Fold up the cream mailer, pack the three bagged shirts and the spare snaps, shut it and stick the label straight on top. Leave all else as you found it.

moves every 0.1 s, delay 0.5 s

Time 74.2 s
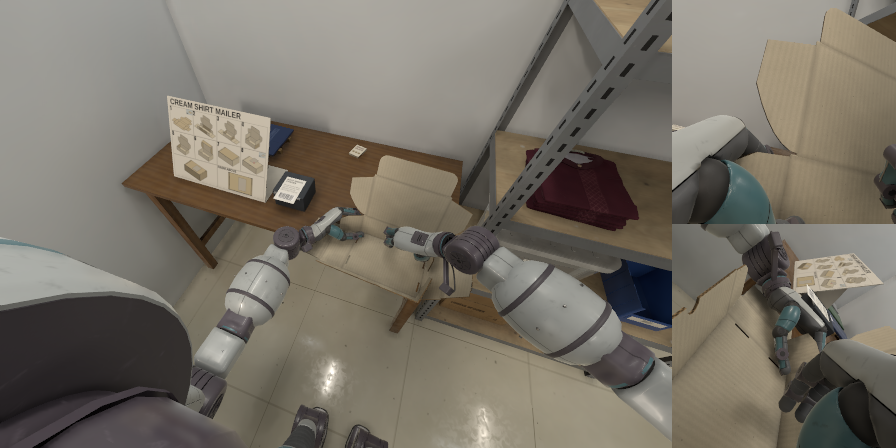C553 R553676358514591539413492549070t522513653i530603655m506603655e637616237 L520683383588547497473544414018t529456651i530416654m506419654e427656259

hold
Rt504501500
R502512501t505501500i502500500
Rt506501500i503500500 L502505499t493509502
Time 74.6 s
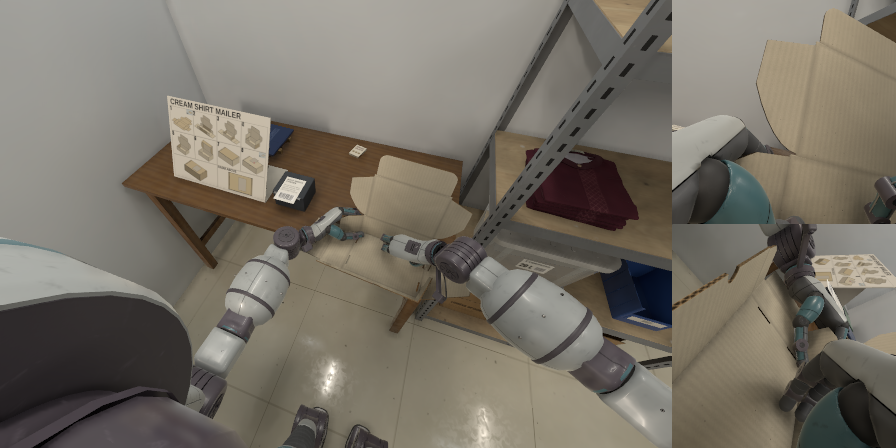C553 R553682360518589542412495548072t518512653i529603654m506604654e635618238 L521683384588547497473544414018t528456651i530416655m506419654e428656260

Rt507501501 L502498500t493506501i500505499m500501500
Rt508501501i503499501 L502492500499501501500t494501500i500508498m500503499
Ri503499501 L503490501495501501500t496493498i500512497m500505498
Rt509502501 L503492502491502501500t499485495i500515496m500506498
Rt509502501i503500501 L503495502489503501500
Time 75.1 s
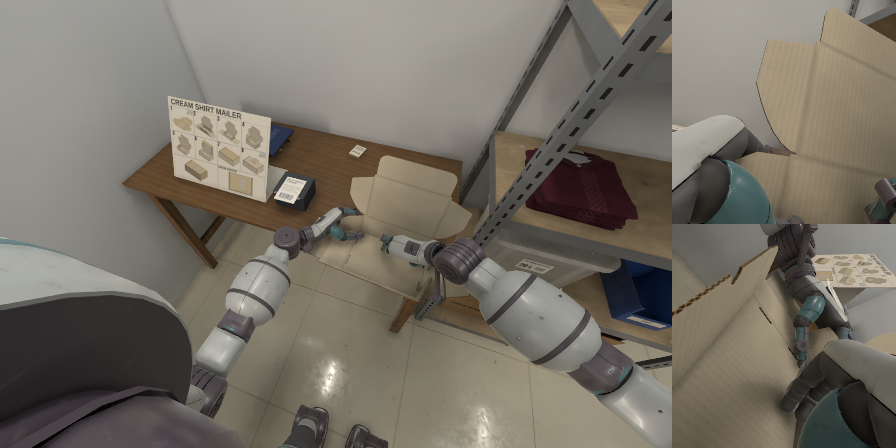C553 R553682359518589542412495548072t518512652i528604654m506604654e635619237 L521683384588547497473544414018t528455651i530415655m506419654e428656260

Rt509502501 L503496502488503502500i500511497m500504499
Rt509503501 L503496502488503502500t500498500i500507498m500502500
Rt509503501 L504495503487503502500t500501501i500505499
Rt509503501 L504496503487503502500t500503502i500503500m500500501
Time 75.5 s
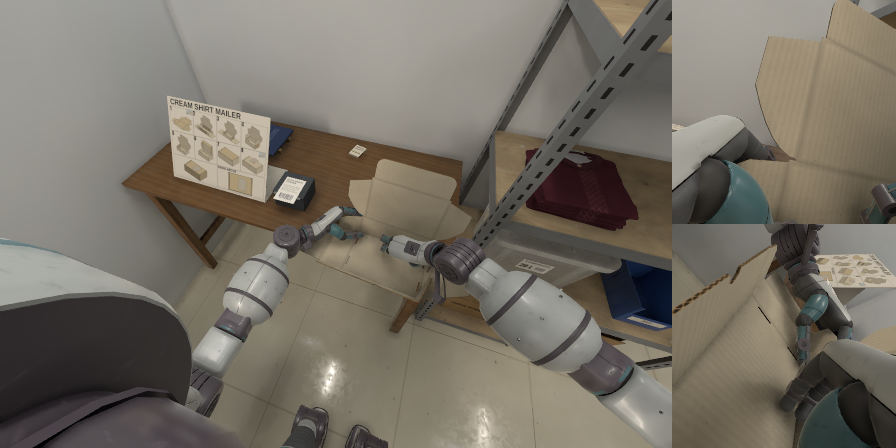C553 R553682359517589543412494548072t519511653i530603654m506604654e635618237 L521681383588548494472539412010t523452650i530421653m506423653e424655261

Ri501500500 L504497503487502502500t500505502i500502500m500499501
Rt509503501 L503498502487502502500t499505502i500501500
Rt510503501 L503498502487503502500t499512503i501497501m499495502
Rt510503500 L503498502487503503500i501497501
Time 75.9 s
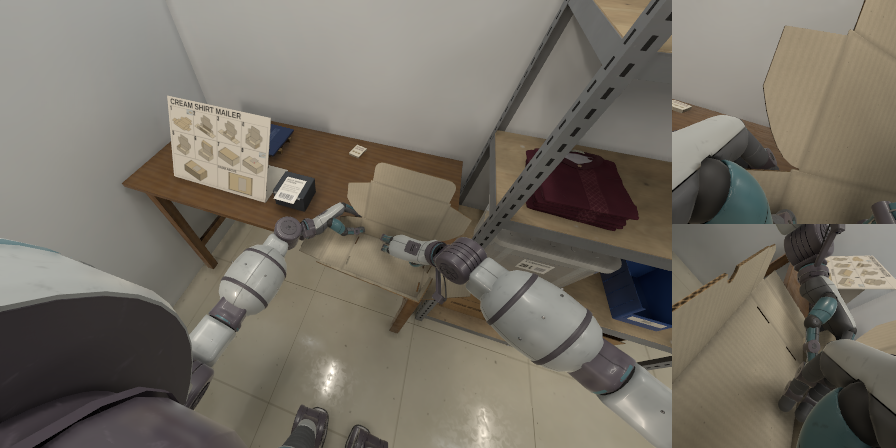C553 R553681359517589543412494547072t520512653i531603655m506604654e635618237 L522679383586548481468522408001t523448649i529426653m506427652e418652268

Rt507501500i500499500 L503499503489503503500t500503502i500498501m500500501
Rt503504500i499497500m500498500 L503499503495503501500t500498500i500502500m500501500
Rt502508500i499495500m500497500 L502500504501503499500t501490498i500508498m500503499
Rt502507500i500496500m500498500 L502501505t502482493i500515495m500505497
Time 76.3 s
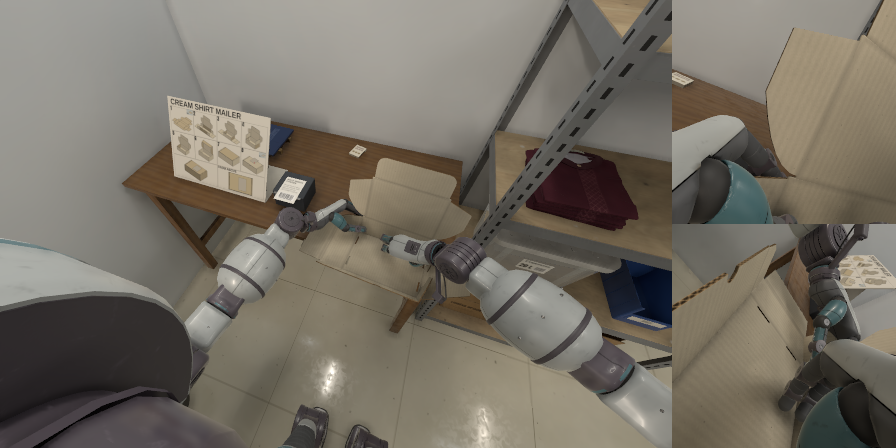C553 R553681359518589543412495547071t520512654i531604655m506604654e635618237 L523677383584546470464504407010t522455652i530423654m506425653e415650275

Rt503505500i501497500 L503501506501501499500t503474489i499521492m501509496
Ri501497500m500501500 Lt502478490i499519493
Rt504503500i501498500 Lt502482492m500505498
Li500517494
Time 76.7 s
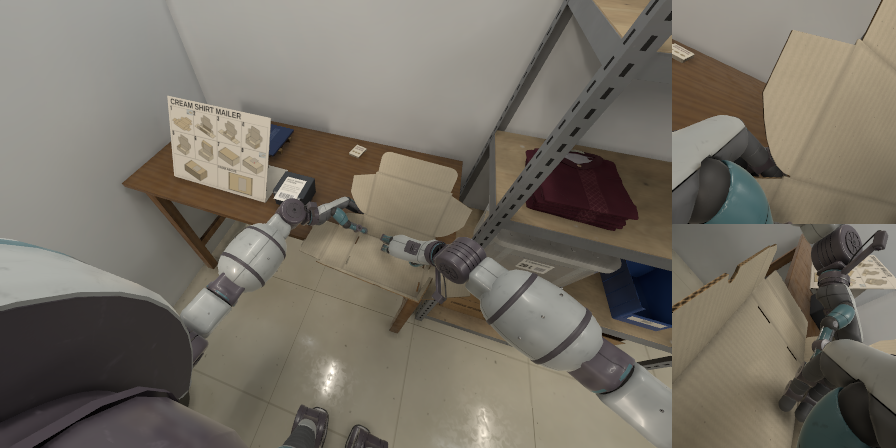C553 R553682359518589542412495547071t518512653i529603655m506602655e635618237 L524677384582544463461496408014t522456653i530420655m506424654e415648280

Rt504502500m500501500 Lt502481492i500518493m500504499
hold
Lt502480492i500519493m500505499
Ri501499501
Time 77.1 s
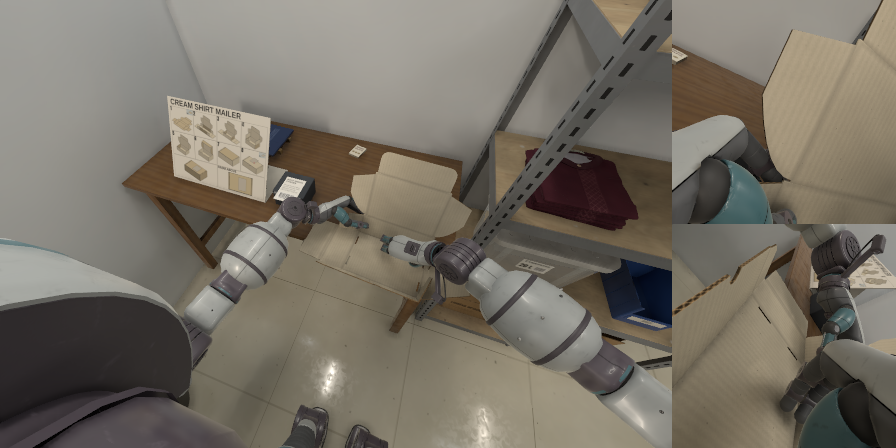C553 R553682359518589542412495548071t518512653i529604654m506602655e635618237 L525677385582544463460497408000t523446649i529426653m506431651e416648282

Rt503502501i501499500 Lt502480491i501520493m500506498
hold
Lt502479490i500521492m501507497
hold
L500502502
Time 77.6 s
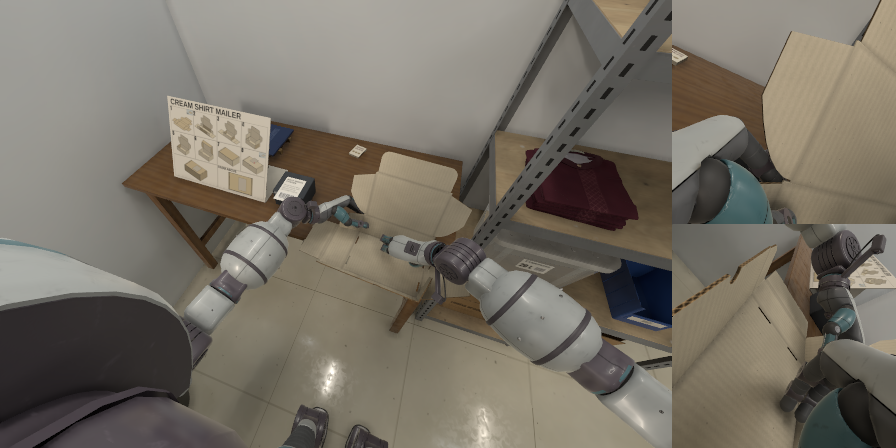C553 R553682359517589542412494548071t518512652i529604654m506603654e635618237 L525677385582544463460497408000t523445650i528426654m506431652e416648282

L500502502
hold
hold
L499501499505500498500
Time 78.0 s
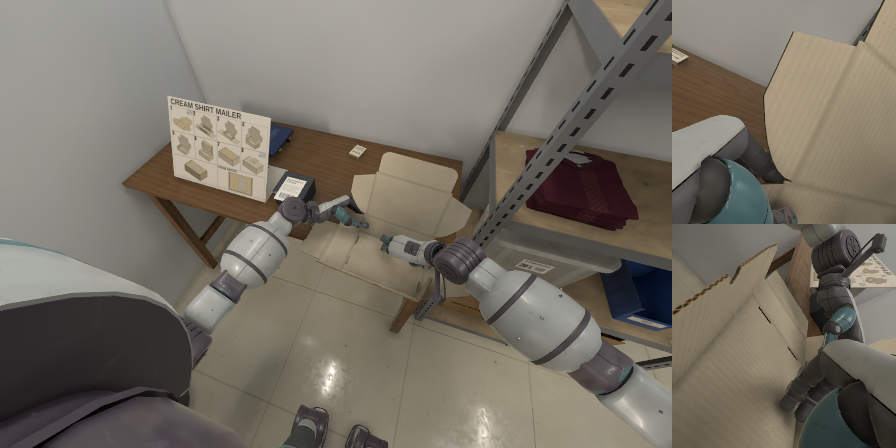C553 R553682359518589542412495548071t518512653i529604654m506603654e635618237 L525677385582544463460497408000t523445650i529427654m506432653e416648282

L498501497511500495500
L497501495514500494500
L497502495514500494500
R502510500500498501500 L497502495513500494500
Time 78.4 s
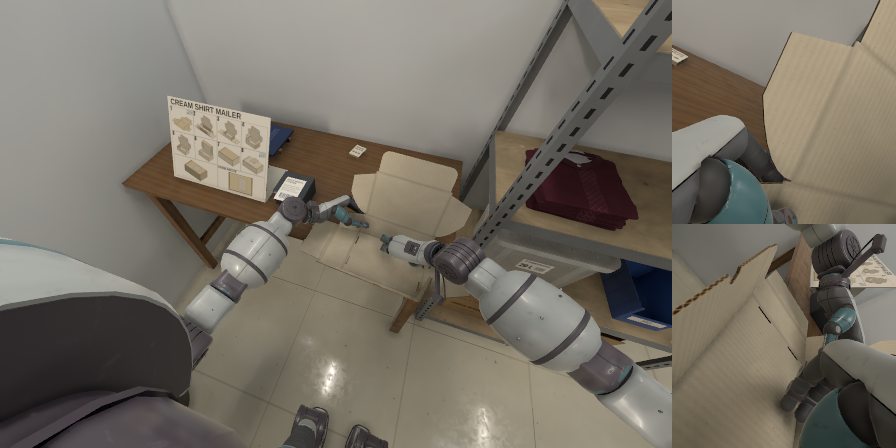C553 R553682359518589542412495548071t518512653i529604654m506603654e635619237 L525677385582544463460497408000t523446650i529426654m506432653e416648282

R501508501 L498503496512500494500
R503508504499497501500 L500503499508499496500
R505508508499497501500 L501503503
R507508512500496501500t503501500 L503502507500498499500
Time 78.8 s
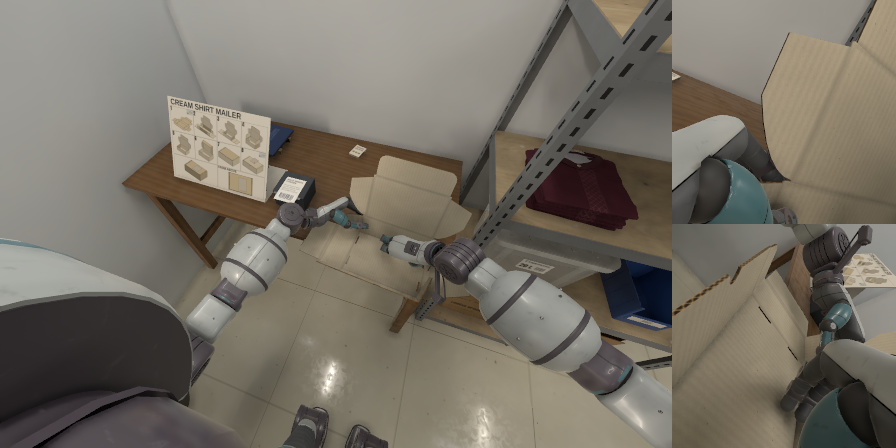C553 R553682359518589542412495548071t517512653i529604654m506603654e635619237 L524677384585544471461516409000t523445650i529426654m506432653e419651275

R509508515500496501500 L504502509500497500500t500479490i500522491
R509508516499496501500 L505502509500497500500
R509508515499496501500 L505502508500497500500
R508508512500497501500 L503502507
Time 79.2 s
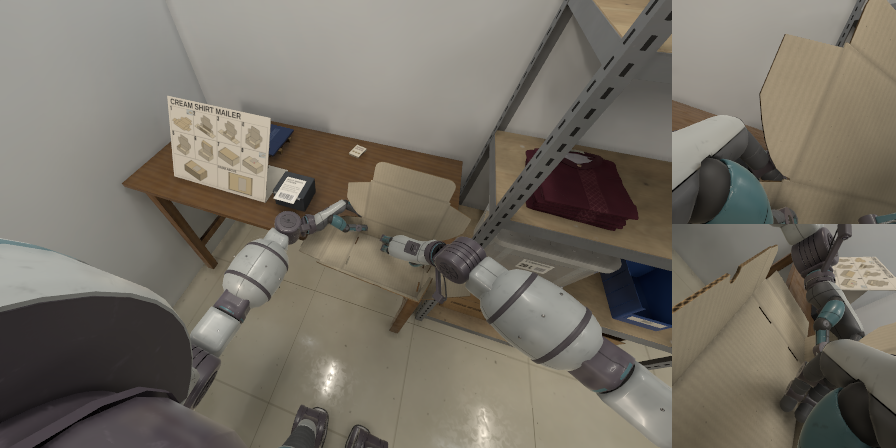C553 R553682360517589543411495545071t519512653i529603654m506603654e636617239 L524677383588542477463528411000t524446650i529426655m506433652e423653270

R506505509500498501500 L502502505501498500500
R504491506 L501505503501499502500
R503473504500499501500 L501509501502499504500t499479491m500504498
R500455500t501499500i500502500m499502500 L500512501502500505500
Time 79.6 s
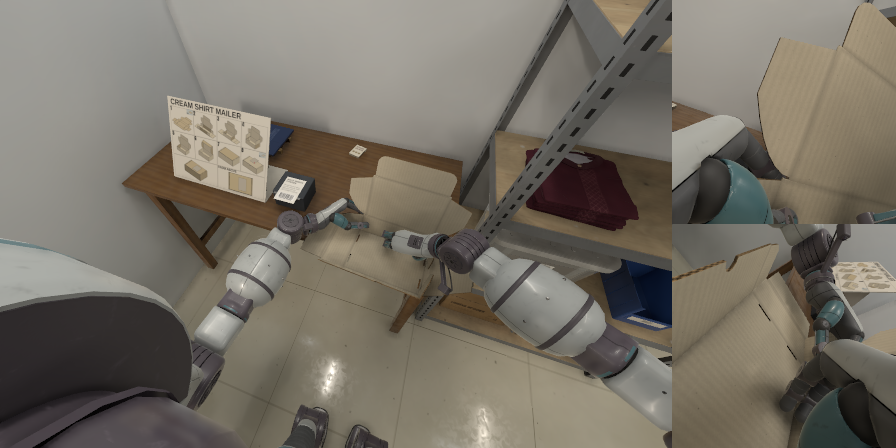C553 R556682366514589543409495540071t520512653i529603654m506603654e637613244 L525677387589542481467528410000t524445650i529426655m506433652e425653271

R499450495500500501500t500496500i500505500m500505500 L500514499502500506500
R499454494501504504500t500494500i500506500m500506500 L500513498t494482491i500524490
R501462495503508508500t500494500i500505500m500505500 L501511498501500503500t491484492i501525490
R505471492504511512500 L501510498
